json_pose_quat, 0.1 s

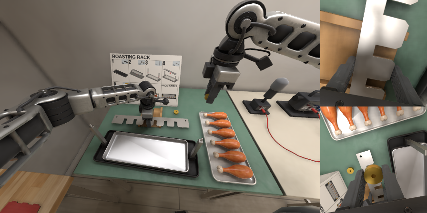R 393 -197 254, 1 0 -100, -98 21 -1, 28. L 477 25 20, 0 0 -100, -99 14 0, 58. Base. Head -4 46. Camera 120 -6 497, 69 -5 -72, -7 -100 0
{"right": {"position": [0.393, -0.197, 0.254], "rotation": [0.003, -0.629, 0.777, -0.001], "gripper": 0.028}, "left": {"position": [0.477, 0.025, 0.020], "rotation": [0.000, 0.656, -0.754, -0.002], "gripper": 0.058}, "base": [0.000, 0.000, 0.000], "head": [-0.069, 0.801]}

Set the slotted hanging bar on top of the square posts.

{"right": {"gripper": 0.018}, "left": {"position": [0.477, 0.025, 0.037], "rotation": [0.000, 0.656, -0.755, -0.002], "gripper": 0.048}, "head": [-0.068, 0.798]}
